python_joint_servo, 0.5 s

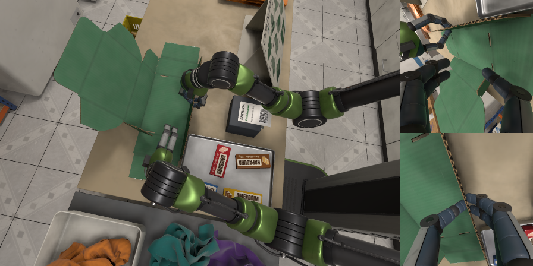R joints -9 27 96 -11 -81 -167, 668 -154 56, 5 -1 -100, -99 12 -5, 0, tips 0 -6 144, 12 6 146, -12 10 146. L joints -6 36 82 14 -96 -85, 712 19 110, 18 -83 -53, 31 56 -77, 53, tips 0 35 146, 12 -35 146, -12 -35 147. Torso joints 497. Base. Camera 590 201 727, 3 -34 -94, -97 -24 5
right.servo_j([-0.150, 0.470, 1.679, -0.184, -1.421, -2.916])
right.gripper.move(0.000)
right.move_thumb(0.000, -0.006, 0.144)
right.move_index(0.012, 0.006, 0.146)
right.move_middle(-0.012, 0.010, 0.146)
left.servo_j([-0.099, 0.626, 1.430, 0.247, -1.669, -1.481])
left.gripper.move(0.053)
left.move_thumb(0.000, 0.035, 0.146)
left.move_index(0.012, -0.035, 0.146)
left.move_middle(-0.012, -0.035, 0.147)
torso.move(0.497)
base.move(0.000, 0.000, 0.000)

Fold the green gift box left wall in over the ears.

right.servo_j([-0.151, 0.468, 1.672, -0.186, -1.415, -2.911])
right.move_thumb(0.000, 0.013, 0.134)
right.move_index(0.012, -0.011, 0.137)
right.move_middle(-0.012, -0.013, 0.134)
left.servo_j([-0.124, 0.462, 1.785, 0.267, -1.988, -1.142])
left.move_index(0.012, -0.034, 0.147)
left.move_middle(-0.012, -0.034, 0.147)
